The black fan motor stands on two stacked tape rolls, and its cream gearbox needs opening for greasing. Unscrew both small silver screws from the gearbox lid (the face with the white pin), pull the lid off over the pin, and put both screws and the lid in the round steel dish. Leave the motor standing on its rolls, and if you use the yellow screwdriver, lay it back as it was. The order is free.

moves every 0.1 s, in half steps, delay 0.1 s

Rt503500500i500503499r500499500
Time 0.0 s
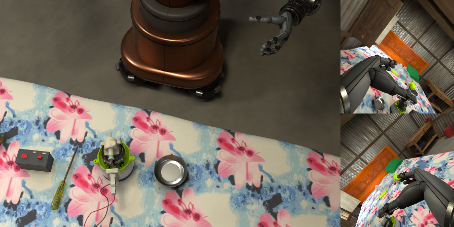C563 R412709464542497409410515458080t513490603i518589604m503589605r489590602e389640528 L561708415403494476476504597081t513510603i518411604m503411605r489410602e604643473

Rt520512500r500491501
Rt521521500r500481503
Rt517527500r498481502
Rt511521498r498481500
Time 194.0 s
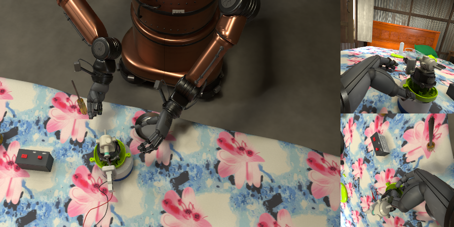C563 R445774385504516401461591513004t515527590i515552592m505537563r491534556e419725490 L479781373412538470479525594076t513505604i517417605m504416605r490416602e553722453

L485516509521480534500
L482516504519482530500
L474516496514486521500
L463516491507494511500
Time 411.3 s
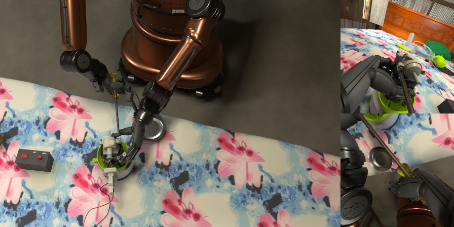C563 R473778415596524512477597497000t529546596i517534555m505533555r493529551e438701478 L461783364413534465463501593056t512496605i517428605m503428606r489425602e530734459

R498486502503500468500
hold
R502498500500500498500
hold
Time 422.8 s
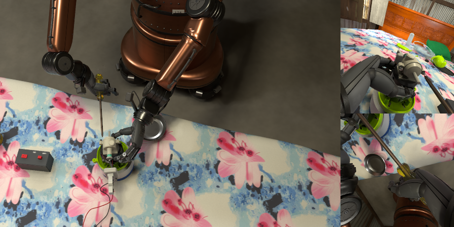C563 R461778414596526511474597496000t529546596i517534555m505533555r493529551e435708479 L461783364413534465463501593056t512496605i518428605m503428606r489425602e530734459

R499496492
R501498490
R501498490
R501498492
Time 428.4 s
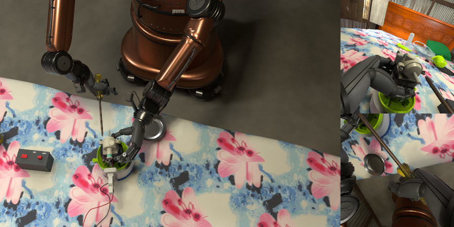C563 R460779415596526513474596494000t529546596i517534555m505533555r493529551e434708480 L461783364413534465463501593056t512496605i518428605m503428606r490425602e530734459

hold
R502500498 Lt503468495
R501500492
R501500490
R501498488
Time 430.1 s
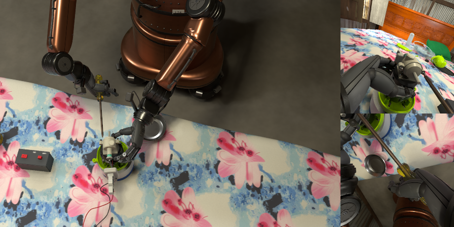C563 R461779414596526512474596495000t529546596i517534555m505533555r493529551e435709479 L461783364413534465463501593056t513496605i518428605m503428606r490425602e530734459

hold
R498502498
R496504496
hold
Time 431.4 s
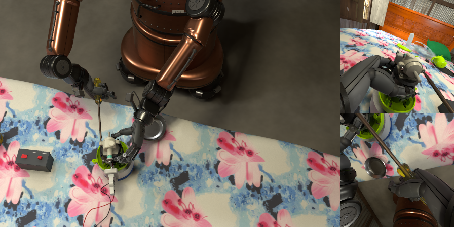C563 R460779411596526512474596494000t529546596i517534555m505533555r493529551e438716479 L461783363413534464462501593056t515496605i517428605m504428606r489425602e530734459

hold
hold
R498500502501498508500 Lt499468495i499522498m500512498r501505500
R496506500498498524500
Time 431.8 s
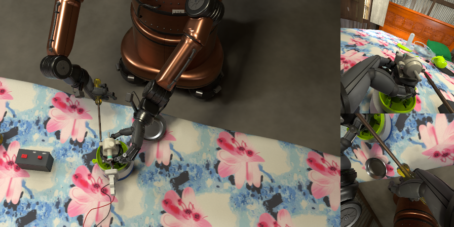C563 R460780410596527512473596494000t529546596i517534555m505533555r493529551e438717479 L461783363413534464462501593056t516496605i517427605m504428606r489425602e529734459

R498510500497500534500
R498510500497500536500
R494510499497500538500
R494508499497500538500 Lt498468495i500523497
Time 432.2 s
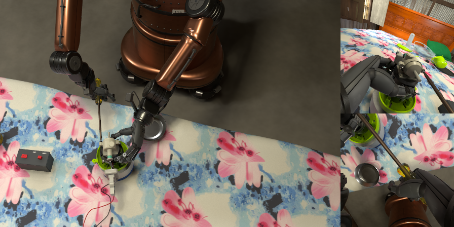C563 R458783411586550510451587491000t529546596i517534555m505533555r493529551e439704478 L461783363413534464462501593056t515496605i517427606m503428606r489426602e529734459

R494508499497500538500
R492508497497500538500
R490508497497498538500
R488508497498498540500
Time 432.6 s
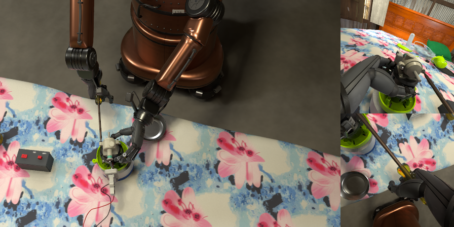C563 R456786410569572507429569489000t529546596i517534555m505533555r493529551e447695476 L461783363413534464462501592056t514496605i517427606m503428606r489426602e530734459

R490506497498500540500
R492504497497500538500
R494502497499500530500
Lt497468495
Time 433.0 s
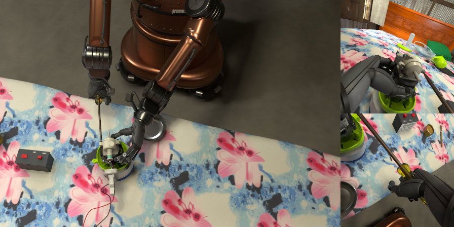C563 R452788410546588505412547487000t529546596i517534555m505533555r493529551e459691475 L461783363413534464462501592056t514496605i517427606m503428606r489426602e529734459

hold
hold
hold
R499496512
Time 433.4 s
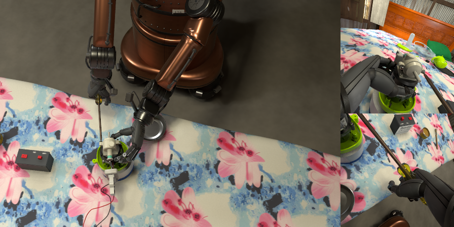C563 R452788410543590504411543487000t529546596i517534555m505533555r493529551e462691475 L461783363413534464462500592056t514496605i517428606m503428606r489426602e530734459

R498498520502498498500
R505494516506498477500 Li500521497
R515490507508500457500
R514484501507500447500
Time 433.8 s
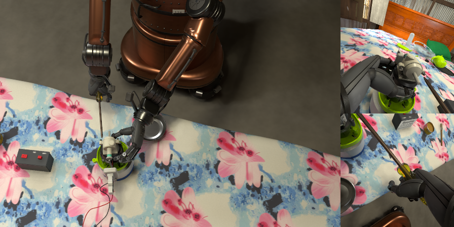C563 R453787413553584507417554488000t529546596i517534555m505533555r493529551e458688476 L461783364413534465462500593056t511497605i518429606m504428605r489425602e530734459

R516482503507500445500
R514480503507500445500
R516478501507502445500
R512476501507502443500
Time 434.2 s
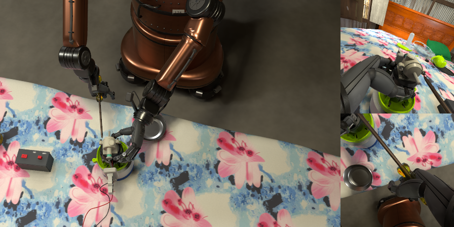C563 R458783413582556511445583492000t529546596i517534555m505533555r493529551e442695477 L461783364413534465463500593056t511497605i518429606m504428605r489425602e530734459

R506478501505500447500
R502486502503500468500 Lt501467495i499520497m500511498
hold
hold
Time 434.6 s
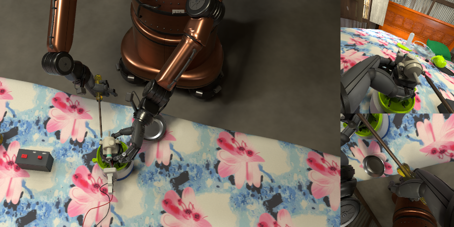C563 R460778413595528512472596496000t529546596i517534555m505533555r493529551e435708479 L461783364413534465463500593056t512497605i518429606m504428605r489425602e530734459

hold
R498502500500500500500
R498502500
hold
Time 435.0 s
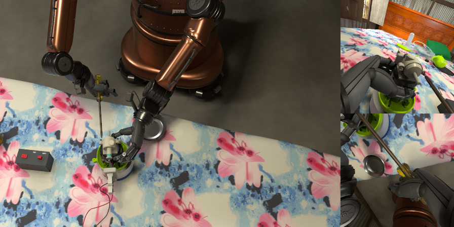C563 R460779413595528512472596496000t529546596i517534555m505533555r493529551e436709479 L461783364413534465463500593056t512497605i518429606m503428605r489425602e530734459

hold
Lt502467495
R500500496
R499500492
R499500492
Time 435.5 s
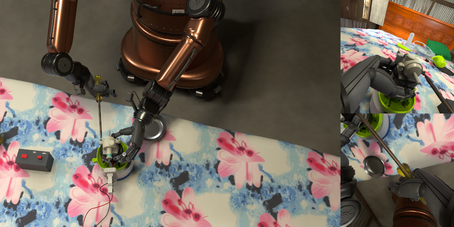C563 R460779412595528512472596496000t529546596i517534555m505533555r493529551e436710479 L461783364413534465463500593056t512497605i518429606m503428605r489425602e530734459

R501498490
R501498492
hold
hold
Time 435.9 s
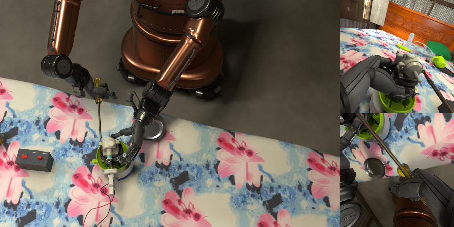C563 R460779411595528511472596496000t529546596i517534555m505533555r493529551e438715478 L461783363413534464462500593056t514496605i518428606m503428605r489426602e530734459

R502498500500500502500
R502502500499500514500
R498506500499498528500
R494510501497498536500
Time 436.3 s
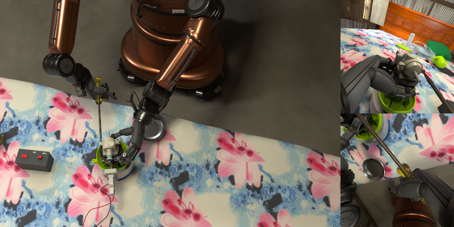C563 R460780411593535511465594495000t529546596i517534555m505533555r493529551e438711478 L461783363413534464462500593056t514496605i518428606m503428605r489426602e529734459

R492510499497498538500
R496508498497500538500
R496508498497500538500
R490508499497498538500
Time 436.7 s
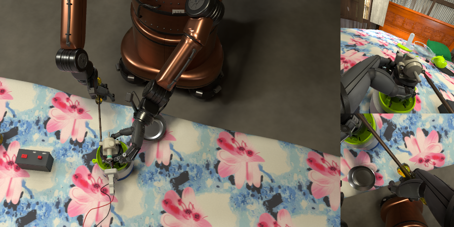C563 R458784411580559509441580492000t529546596i517534555m505533555r493529551e442699477 L461783364413534464462501593056t514496605i518428606m503428605r489426602e529734459

R490506497497498538500
R490506497497498538500
R492506497497500538500
R492504497497500536500
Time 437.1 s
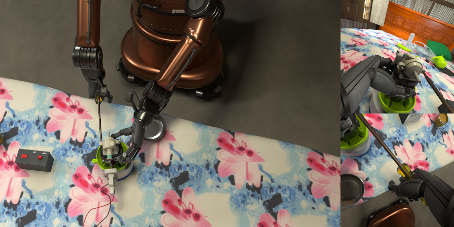C563 R454786411560579508421561489000t529546596i517534555m505533555r493529551e451692476 L461783364413534464462501593056t514496605i518428606m503428605r489426602e530734459

R490504497497498534500
R494502497498498522500
R498498498501500510500
Lt499468494i499522497m501511498
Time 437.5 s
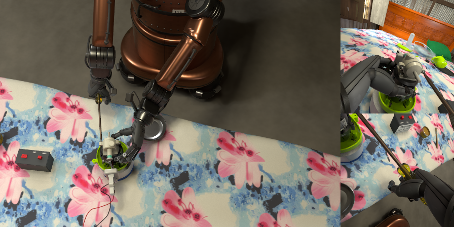C563 R452788410544590505411544488000t529546596i517534555m505533555r493529551e461690475 L461783363413534464462501593056t514496605i518428606m503428605r489426602e529734459

hold
hold
R499496510
R502498518502500496500
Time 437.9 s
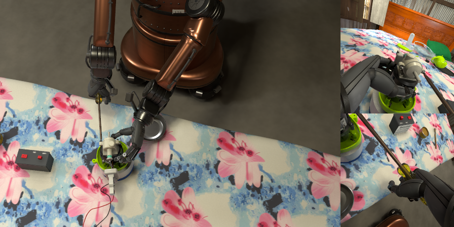C563 R452787411543590505411543488000t529546596i517534555m505533555r493529551e462690475 L461783364413534464462501593056t513496605i517428606m504428605r489426602e530734459

R507496515504500478500
R513492507506500457500
R514488501505500447500
R516486501505500443500
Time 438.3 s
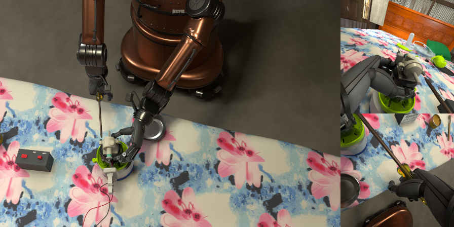C563 R455786413561578508422562490000t529546596i517534555m505533555r493529551e454689476 L461783364413534465463500593056t512497604i517428606m504428605r489426602e530734459

R514482501505500443500
R514478501507502443500
R512478501507502445500
R506484501504500449500
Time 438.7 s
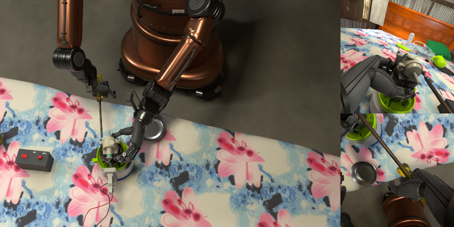C563 R459781413588546510455589495000t529546596i517534555m505533555r493529551e439698478 L461783364413534465463500593056t512497604i517428606m504428605r489426602e530734459

R502490502501500468500
R500496502501500488500
hold
hold
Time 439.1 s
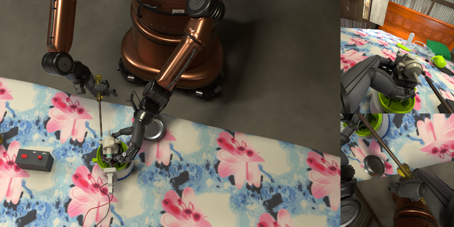C563 R460779413596527511473596496000t529546596i517534555m505533555r493529551e435709479 L461783364413534465463500593056t512497604i517429606m504428605r489426602e530734459

R493494517
R491494533498502502500
R485494535493506507500
R481492530487510511500 Lt502467495i499520497
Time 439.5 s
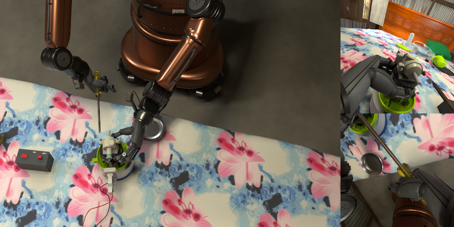C563 R459778418595528509472596495000t529546596i517534555m505533555r493529551e432703481 L461783364413534465463500593056t512497604i517429606m504428605r489426602e530734459

R472490525480518520500
R464492519472522527500
R459490514469524531500
R457492510467526531500
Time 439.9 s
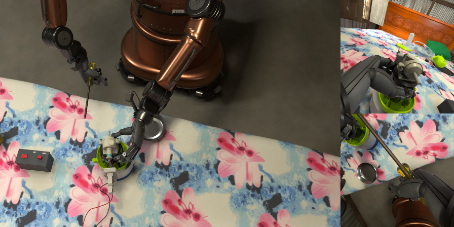C563 R451777422590543490456588484000t529546596i517534555m505533555r493529551e424685488 L461783364413534465463500593056t512497604i517429606m504428605r489426602e530734459

R457498508462524529500
R456502504460522530500
R458506498458522530500
R457510496458520528500
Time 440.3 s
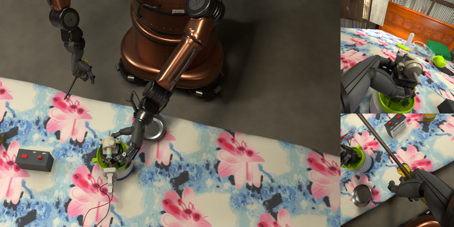C563 R441777422574555461434569471000t529546596i517534555m505533555r493529551e419676496 L461783364413534465463500593056t512497604i517429606m504428605r489426602e530734459

R457514492456520526500e452548522 Lt503467495
R457518486454520524500
R460522481454520522500
R460526481454518520500
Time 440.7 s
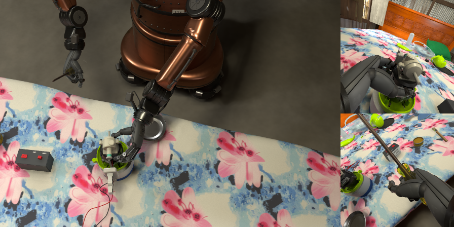C563 R431781419556549433418543463000t529546596i517534555m505533555r493529551e409685500 L461783364413534465463501593056t512497604i517429606m504428605r489426602e530734459

R458530478452518520500
R458534476451520518500
R463538473451520514500
R463542471451518514500
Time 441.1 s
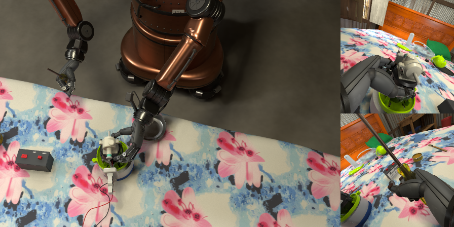C563 R422787413540528413409518464000t529546596i517534555m505533555r493529551e404708501 L461783364413534465463501593056t512497604i517429606m504428605r489426602e530734459

R467544473457516512500
R474542478465514509500
R483538485476510506500
R491536493488506503500
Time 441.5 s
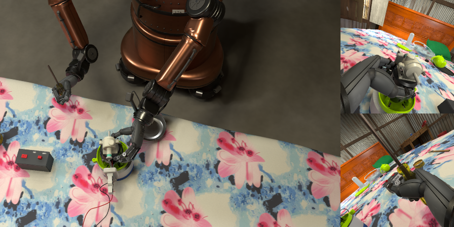C563 R416796407529502404404500471000t529546596i517534555m505533555r493529551e411734500 L461783364413534465463501593056t512497604i517429606m504429605r489426602e530734459

R496534498
R500532500
R500518500 Lt504467495m500510499
R500504500
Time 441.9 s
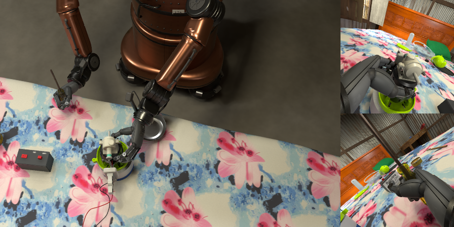C563 R415803406528499404404499472000t529546596i517534555m505533555r493529551e418744500 L461783364413534465463501593056t512497604i517429606m504429605r489426602e530734459

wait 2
R498502500
R502506500500500496500
R502506500
R498504500
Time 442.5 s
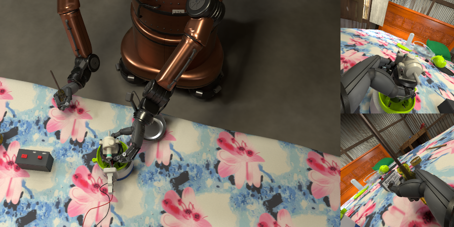C563 R415804406527499404404500473000t529546596i517534555m505533555r493529551e419746500 L461783364413534465463501593056t513497605i517429606m504429605r489426602e530734459

R498504502
R500504502
R500504500
R502504500
